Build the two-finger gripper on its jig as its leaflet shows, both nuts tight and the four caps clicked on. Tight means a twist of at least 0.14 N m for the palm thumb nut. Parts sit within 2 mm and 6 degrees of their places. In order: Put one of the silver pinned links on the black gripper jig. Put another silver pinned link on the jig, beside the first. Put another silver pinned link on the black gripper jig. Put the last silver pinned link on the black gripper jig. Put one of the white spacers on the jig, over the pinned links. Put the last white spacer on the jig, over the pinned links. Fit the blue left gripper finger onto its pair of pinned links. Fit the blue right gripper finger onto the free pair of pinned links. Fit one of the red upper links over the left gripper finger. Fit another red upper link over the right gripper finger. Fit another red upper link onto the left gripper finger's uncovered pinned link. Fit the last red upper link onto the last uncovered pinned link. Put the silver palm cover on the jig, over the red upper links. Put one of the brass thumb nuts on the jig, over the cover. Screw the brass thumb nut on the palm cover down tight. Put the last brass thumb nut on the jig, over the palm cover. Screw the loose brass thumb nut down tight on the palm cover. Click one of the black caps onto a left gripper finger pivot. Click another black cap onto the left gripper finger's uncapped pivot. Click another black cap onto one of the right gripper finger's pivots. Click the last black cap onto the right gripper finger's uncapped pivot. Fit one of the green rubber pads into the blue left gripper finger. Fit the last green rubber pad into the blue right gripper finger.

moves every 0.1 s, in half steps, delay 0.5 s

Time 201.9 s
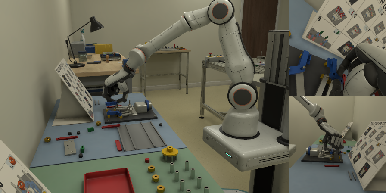C516 R459599566502597522401499512002t525550654i526582656m509564589r486561579l469559572e580488523

hold
hold
hold
Rt501504498i501496498
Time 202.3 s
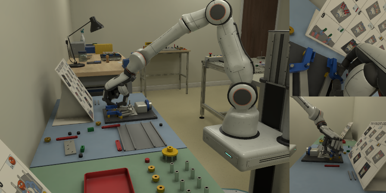C516 R459604566501598521401499511002t525550654i526582656m509564589r486561579l469559572e578489524

Rt500499500i500499500
Ri500501500
Rt500498500i500502500
Rt500498500i500502500
Rt500497500i499503500
hold
Rt500499500i500503500m500499504r500499502l500499502
Rm500499508r500495505l501496504
